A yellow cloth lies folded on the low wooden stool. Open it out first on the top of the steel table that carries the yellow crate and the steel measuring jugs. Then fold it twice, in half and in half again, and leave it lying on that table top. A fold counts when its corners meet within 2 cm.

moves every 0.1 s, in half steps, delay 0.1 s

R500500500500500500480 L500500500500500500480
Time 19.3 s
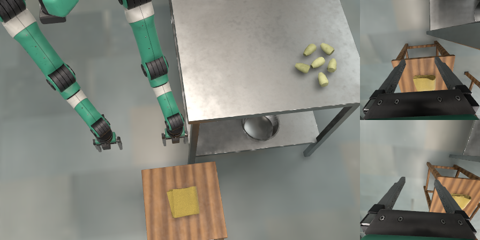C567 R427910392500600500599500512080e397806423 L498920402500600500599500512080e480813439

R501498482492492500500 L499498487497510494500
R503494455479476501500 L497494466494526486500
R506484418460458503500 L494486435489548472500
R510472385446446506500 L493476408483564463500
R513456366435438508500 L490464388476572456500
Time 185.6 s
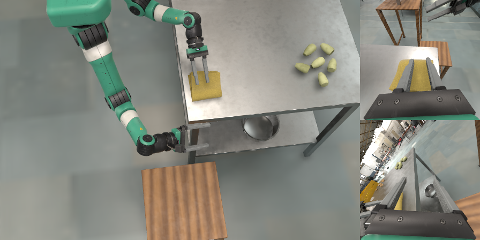C567 R530850386590533528496571430074e444838419 L526854443519555419403495474032e462825522

hold
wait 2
L499500521504504499481
L500498545510506499500
L499500575516510499500
L497504591521512499500
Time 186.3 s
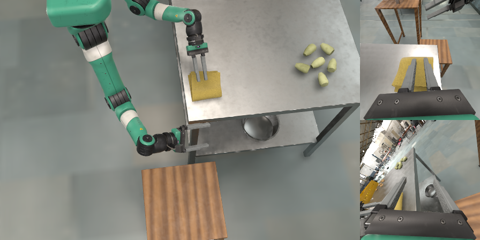C567 R530850386590533528496571430074e444838419 L526854448518558420403497476013e462826523

L496516598525512500500
L496528598530514501500
L496534583528512503500
L497532568523510503500
L497526548517506503500
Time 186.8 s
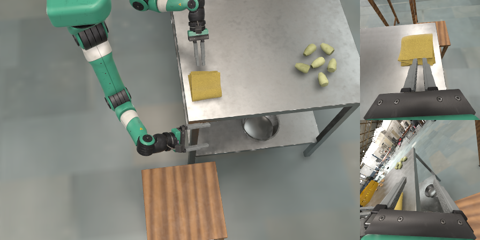C567 R530850386590533528496571430074e444838419 L525858468510572432401500485013e463827529

L499518533511506503500
L500510517
L500504508504502501500
L499502501
hold
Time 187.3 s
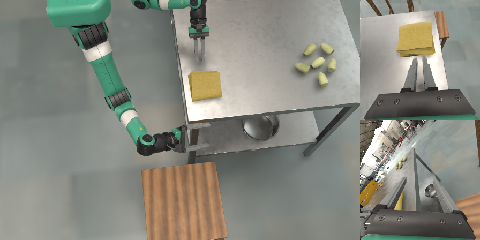C567 R530850386590533528496571430074e444838419 L525862474507577436401499488013e465826531

hold
L501506499504500499500
L504510499508502500500
L506518497514504500500
L507522499518506501500
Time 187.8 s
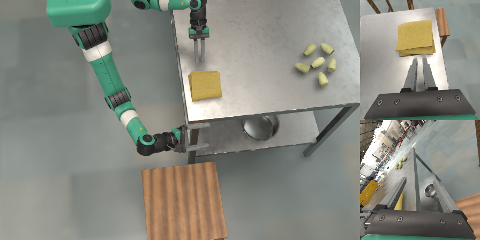C567 R530850386590533528496571430074e444838419 L525863474506580440401500489013e466825529

L507524499518506501500
L506524497518506501500
L504524496516504501500
L503524494513502501500
L501522493510500501500
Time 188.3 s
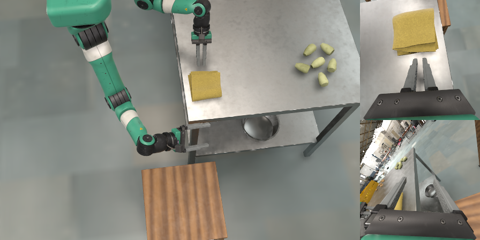C567 R530850386590533528496571430074e444838419 L526868473503586450400499493013e469821526

L501520490507500499500
L501512484504500499500
L500506480
L503496477
L503490480
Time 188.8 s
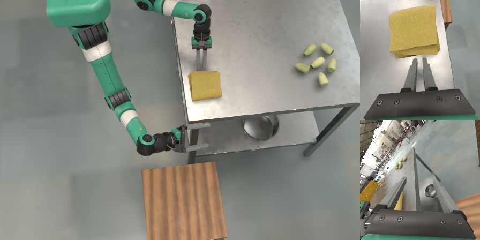C567 R530850386590533528496571430074e444838419 L527871470503588453400500493013e470818523

L503484480494498500500
L503482480489496500500
L503482477482494499500
L503484475477494497500
L504484473475494497500
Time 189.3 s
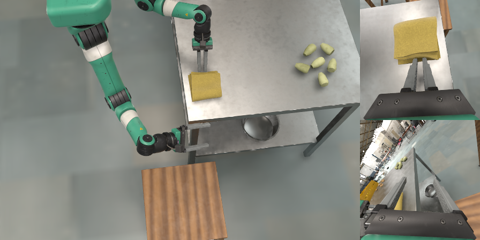C567 R530850386590533528496571430074e444838419 L527868465505585447400500491013e470818522

L504484473473494499500
L504486473476494499500
L504490473477494497500
L504490470480494497500
L504492473480494497500
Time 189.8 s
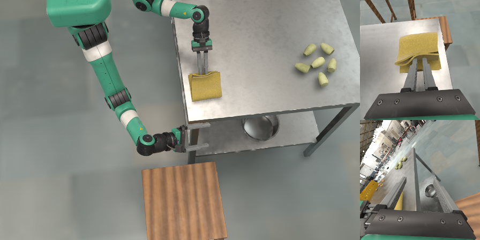C567 R530850386590533528496571430074e444838419 L528865459509573433401500486013e468821524

L503494477483496497500
L503496483487496499500
L501496487490498499500
L501496490493498499500
hold
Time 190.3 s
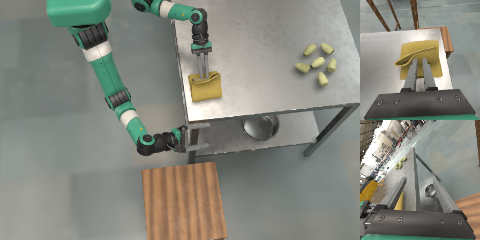C567 R530850386590533528496571430074e444838419 L529864455512566426401500483013e466822524

hold
hold
L501496490497498500500
L504492479494498500500
L507486467493498499500
L508482460493498499500
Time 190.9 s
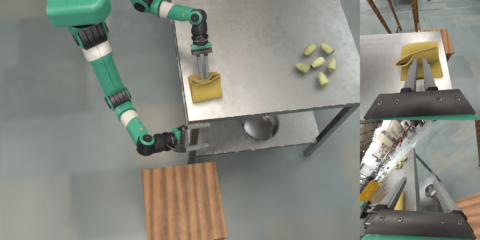C567 R530850386590533528496571430074e444838419 L529863453513564424402500482013e466823524

L507480456490496499500
L507484453490496499500
L507488453490494499500
L507490453490492499500
L506492460492490497500
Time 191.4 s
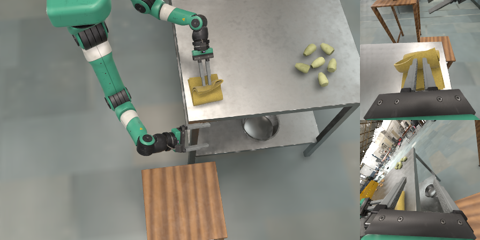C567 R530850386590533528496571430074e444838419 L531859443516558420402500480013e468819520

L504494467493492499500
L503496477496494499500
L504498484496496499500
L501500490
hold
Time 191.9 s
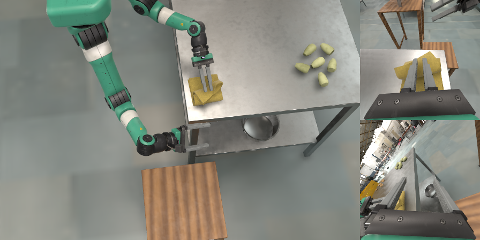C567 R531850386590533528496571430074e444838419 L533858436521554419403500475013e467818517

hold
hold
L500504492500498500500
L500508480500494500500
L500512469499488499500
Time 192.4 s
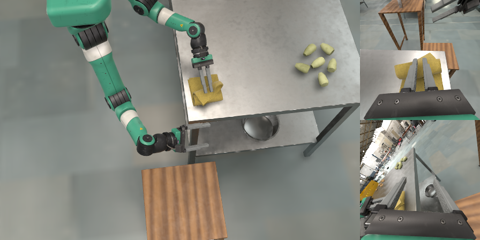C567 R530850386590533528496571430074e444838419 L533858435522553418404500474013e467818516

L500516460499486499500
L497520458497484500500
L500520458496482499500
L499524459496480499500
L497526460497482497500
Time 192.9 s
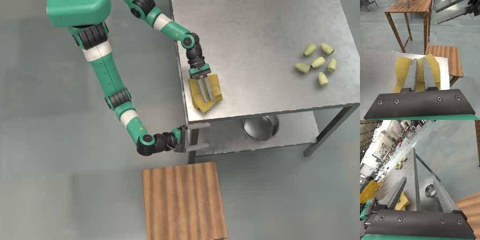C567 R531850386590533528496571430074e444838419 L533863425533551421408500461013e465816509

L497524466497484497500
L499518473497486497500
L499514482499490499500
L500510489499494499500
L500506494500496500500
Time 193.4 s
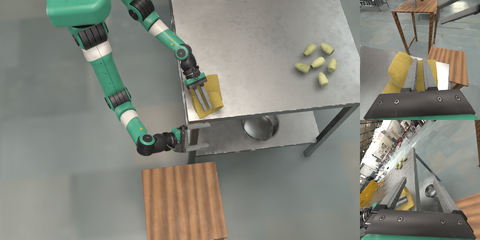C567 R530850386590533528496571430074e444838419 L532867419541549423412500453013e465811504

L501502499
hold
hold
hold
B500499500
B500491500
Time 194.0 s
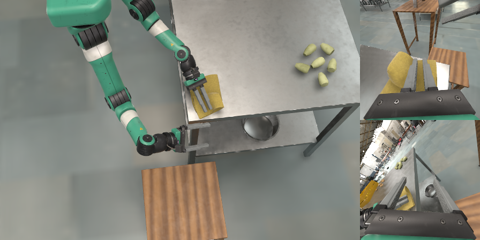C567 R530850386590533528496571430074e444838419 L532867419542549424412500452013e466808502

B500477500
B500468500
B500470500
B500483500
hold
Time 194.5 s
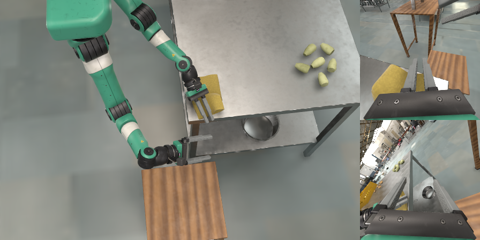C567 R532850373590533528496571429074e445838408 L534867406542549424412500452013e467808491

hold
hold
L500500497
hold
hold
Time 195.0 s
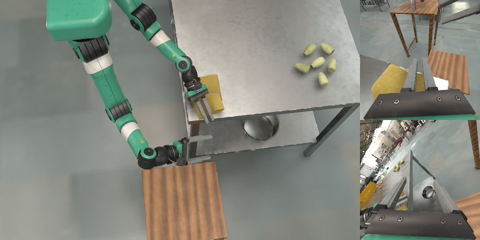C567 R532850374590533528496571430074e445838407 L534867407542549424412500452013e467808490

hold
hold
L497484503500504500537
L499472513501504501500
L500462528506504503500
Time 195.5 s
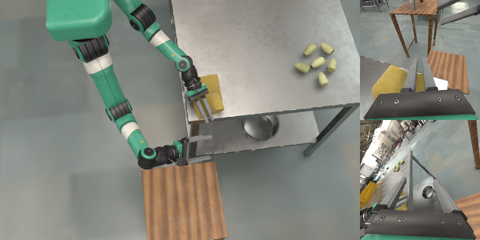C567 R532850374590533528496571430074e445838407 L534866407541549423412500453015e467810490

L500454548511506506500
L497448565517512506500
L496454583523518508500
L493464592525522508500
L492472596528524511500
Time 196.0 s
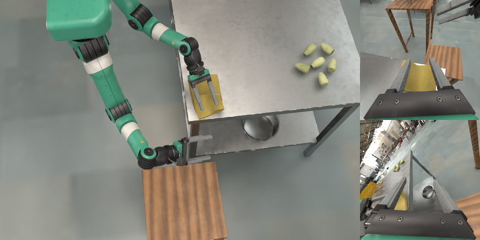C567 R532850374590533528496571430074e445838407 L533855422531561427408501462050e464821501

L490476595528524511500
L492480582525522508500
L494484565520518506500
L496490544514514506500
L496492530510510504500
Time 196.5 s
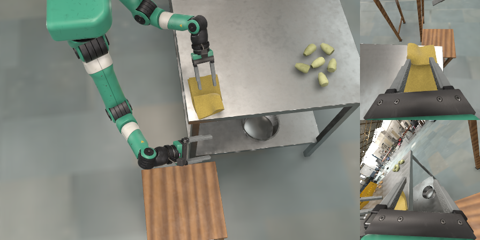C567 R532850374590533528496571430074e445838407 L531851439518574436403501474050e468819506

L499494516
hold
hold
hold
L499518513493498499500
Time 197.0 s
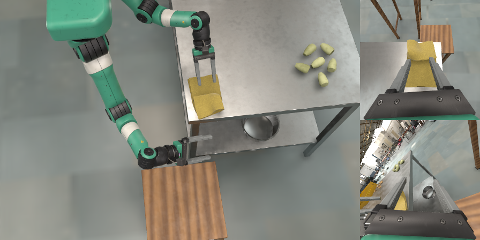C567 R532850374590533528496571430074e445838407 L531850442514577437403500478050e470818507

L497536528486496497500
L497560545476496496500
L496570552472496494500
L496572544477496494500
L497564531
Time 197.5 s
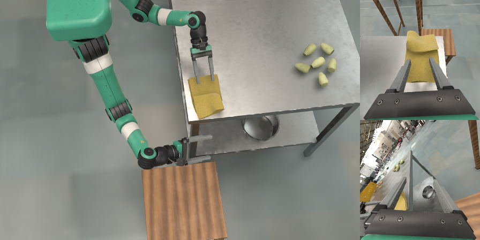C567 R532850374590533528496571430074e445838407 L530862450519565427403500475050e462828517

L497550517
L500536511
L500520506
hold
hold
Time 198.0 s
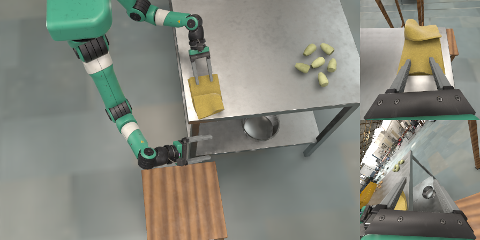C567 R532850374590533528496571430074e445838407 L530869453520564425403500474050e461830518

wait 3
L500504489
L503504469
L503504449
L503504438
L503504435
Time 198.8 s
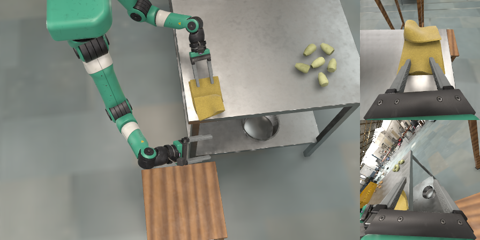C567 R532850374590533528496571430074e445838407 L530869449520564425403500474050e462829516

L504504436
L504504436
L503504435
L503504435
L503504435
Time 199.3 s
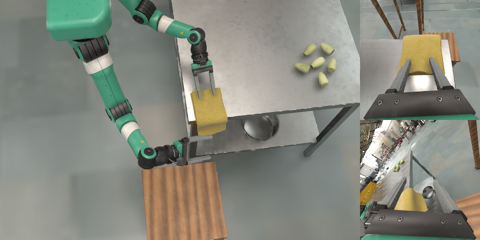C567 R532850374590533528496571430074e445838407 L532869434520564425403500474050e467822508

L501502448
L500502469
hold
L497504497
hold
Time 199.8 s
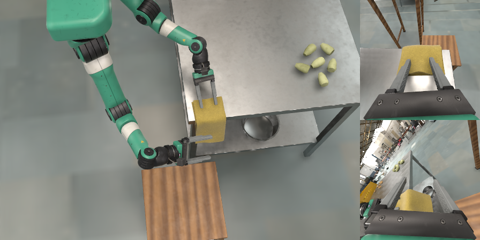C567 R532850374590533528496571430074e445838407 L533869425520564426403500474050e471814502

hold
hold
hold
hold
hold
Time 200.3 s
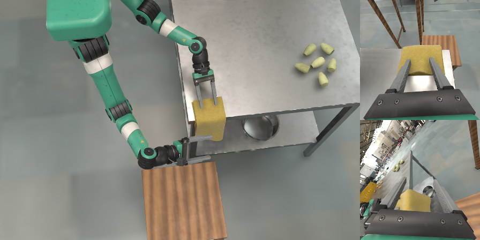C567 R532850374590533528496571430074e445838407 L533869425520564426403500474050e471814501

hold
hold
hold
hold
hold
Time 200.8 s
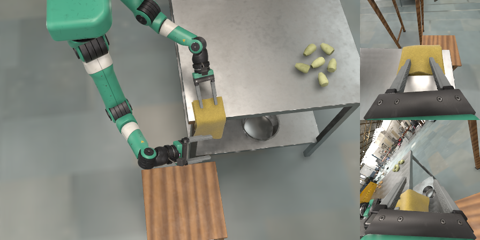C567 R532850374590533528496571430074e445838407 L533869425520564426403500474050e471814501

hold
hold
hold
hold
hold
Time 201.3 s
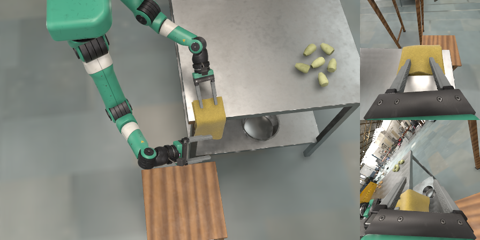C567 R532850374590533528496571430074e445838407 L533869425520564426403500474050e471814501

hold
hold
hold
hold
hold
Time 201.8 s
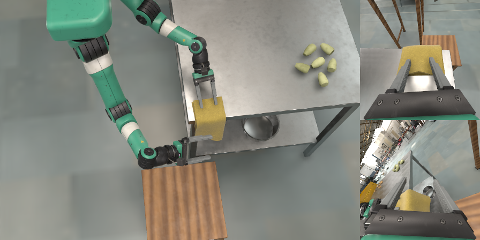C567 R532850374590533528496571430074e445838407 L533869425520564426403500474050e471814501

hold
hold
hold
hold
hold
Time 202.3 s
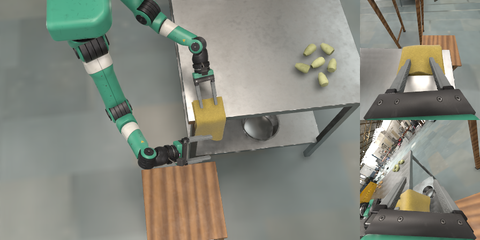C567 R532850374590533528496571430074e445838407 L533869425520564426403500474050e471814501

hold
hold
L496504504
L493504524
L492504545
